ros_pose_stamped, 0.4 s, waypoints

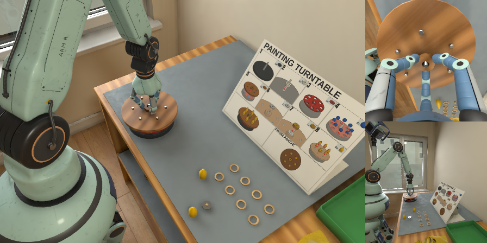R 338 186 89, -1 2 -100, 80 -60 -1, 28, tips 0 -23 147, 19 11 146, -19 10 145. Base. Camera 69 -491 844, 33 56 -76, 85 -52 -1
pose: {position: {x: 0.3384, y: 0.1857, z: 0.0887}, orientation: {x: -0.893, y: -0.449, z: -0.002, w: 0.009}}
gripper: {position: 0.0276}
thumb: {thumb_x: 0.0000, thumb_y: -0.0226, thumb_z: 0.1466}
index: {index_x: 0.0188, index_y: 0.0107, index_z: 0.1461}
middle: {middle_x: -0.0185, middle_y: 0.0101, middle_z: 0.1454}
base: {forward: 0.0000, left: 0.0000, turn_left: 0.000}

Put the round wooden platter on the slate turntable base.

pose: {position: {x: 0.3384, y: 0.1857, z: 0.0807}, orientation: {x: -0.893, y: -0.450, z: -0.002, w: 0.009}}
gripper: {position: 0.0132}
thumb: {thumb_x: 0.0000, thumb_y: 0.0000, thumb_z: 0.1355}
index: {index_x: -0.0032, index_y: -0.0083, index_z: 0.1311}
middle: {middle_x: 0.0023, middle_y: -0.0057, middle_z: 0.1314}
base: {forward: 0.0008, left: 0.0002, turn_left: 0.000}
